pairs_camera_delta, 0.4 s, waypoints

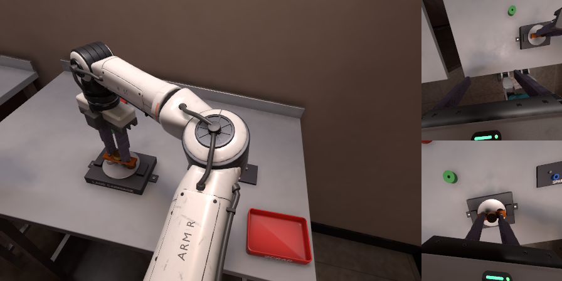R -244 31 636, -10 69 72, 86 42 -28, 40. L -503 -71 449, -10 69 72, 97 22 -7, 128. Base. Camera 1470, 10 -69 -72

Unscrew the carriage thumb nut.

R: position x=+0 y=+0 z=+0 rotation rx=-5.2 ry=+35.6 rz=+36.8 | L: position x=+0 y=+0 z=+0 | base forward=+0 left=+0 turn_left=+0.0
